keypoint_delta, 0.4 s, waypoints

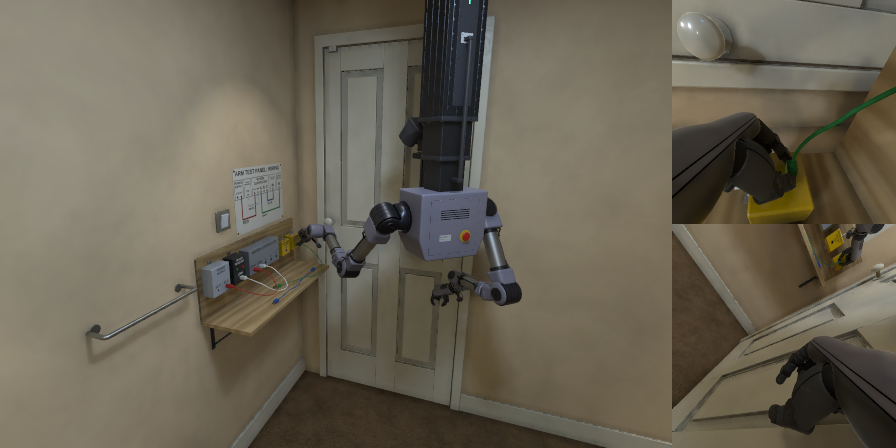R 537 855 1718, 6 90 42, -93 -11 36, 15, tips 14 25 124, 22 67 126, 5 43 74, -11 40 66, -27 38 59. L -212 579 1917, -72 62 32, -28 17 -95, 2, tips 13 -33 124, 21 -56 126, 5 -45 62, -12 -43 56, -28 -40 51. Base. Camera 1532, 0 24 97, 100 0 0

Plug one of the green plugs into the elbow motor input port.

R500500500495499502503500499t500500500i500501500m500500500r500500500l500500500 L499497500501499504498501496t507466484i497532482m500500500r500500500l500500500 B500500500
